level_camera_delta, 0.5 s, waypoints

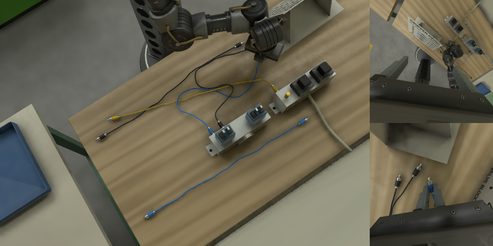R 176 1063 513, 8 98 16, 90 0 -43, 12. L 268 540 642, 0 100 0, -49 0 -87, 110. Base. Camera 1111, -8 96 26, 100 8 0

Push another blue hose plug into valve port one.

R508498494500521500488 L500500500 B500500500
